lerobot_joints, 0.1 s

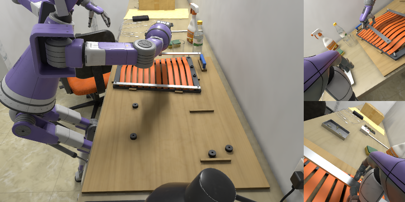R joints 112 10 -83 71 86 -55 -12, 579 120 869, 0 0 -100, 35 94 0, 7, tips 18 31 107, 18 61 108, 6 45 63, -10 43 56. L joints 97 135 -66 132 121 -48 -24, 282 415 985, 0 0 -100, -95 30 0, 96, tips 15 12 123, 21 -106 124, 4 -106 125, -13 -107 122. Torso joints 349. Base. Camera 167 -1054 1479, 23 76 -61, 95 -31 -3
{"right_j1.pos": 111.9, "right_j2.pos": 10.0, "right_j3.pos": -82.8, "right_j4.pos": 70.7, "right_j5.pos": 86.1, "right_j6.pos": -55.3, "right_j7.pos": -11.8, "right_grip.pos": 7, "right_thumb_x.pos": 17.8, "right_thumb_y.pos": 30.8, "right_thumb_z.pos": 107.0, "right_index_x.pos": 18.1, "right_index_y.pos": 61.3, "right_index_z.pos": 108.1, "right_middle_x.pos": 6.3, "right_middle_y.pos": 44.6, "right_middle_z.pos": 62.9, "right_ring_x.pos": -10.3, "right_ring_y.pos": 43.0, "right_ring_z.pos": 55.7, "left_j1.pos": 97.2, "left_j2.pos": 135.3, "left_j3.pos": -65.8, "left_j4.pos": 132.4, "left_j5.pos": 120.9, "left_j6.pos": -48.3, "left_j7.pos": -23.8, "left_grip.pos": 100, "left_thumb_x.pos": 15.1, "left_thumb_y.pos": 12.0, "left_thumb_z.pos": 123.1, "left_index_x.pos": 21.1, "left_index_y.pos": -105.7, "left_index_z.pos": 124.2, "left_middle_x.pos": 4.0, "left_middle_y.pos": -106.2, "left_middle_z.pos": 125.3, "left_ring_x.pos": -12.5, "left_ring_y.pos": -106.9, "left_ring_z.pos": 121.6, "t1.pos": 348.8, "forward.pos": 0.0, "left.pos": 0.0, "turn_left.pos": 0.0}

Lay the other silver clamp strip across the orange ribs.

{"right_j1.pos": 111.3, "right_j2.pos": 3.9, "right_j3.pos": -81.4, "right_j4.pos": 64.9, "right_j5.pos": 88.7, "right_j6.pos": -57.2, "right_j7.pos": -19.3, "right_grip.pos": 0, "right_thumb_x.pos": 18.0, "right_thumb_y.pos": 38.5, "right_thumb_z.pos": 103.1, "right_index_x.pos": 19.5, "right_index_y.pos": 52.9, "right_index_z.pos": 103.6, "right_middle_x.pos": 6.3, "right_middle_y.pos": 44.6, "right_middle_z.pos": 62.9, "right_ring_x.pos": -10.3, "right_ring_y.pos": 43.0, "right_ring_z.pos": 55.7, "left_j1.pos": 97.3, "left_j2.pos": 135.3, "left_j3.pos": -65.9, "left_j4.pos": 132.4, "left_j5.pos": 121.0, "left_j6.pos": -48.3, "left_j7.pos": -23.9, "left_grip.pos": 100, "left_thumb_x.pos": 15.0, "left_thumb_y.pos": 12.0, "left_thumb_z.pos": 123.1, "left_index_x.pos": 21.1, "left_index_y.pos": -105.7, "left_index_z.pos": 124.2, "left_middle_x.pos": 4.0, "left_middle_y.pos": -106.2, "left_middle_z.pos": 125.3, "left_ring_x.pos": -12.5, "left_ring_y.pos": -106.9, "left_ring_z.pos": 121.5, "t1.pos": 348.8, "forward.pos": 0.0, "left.pos": 0.0, "turn_left.pos": 0.0}
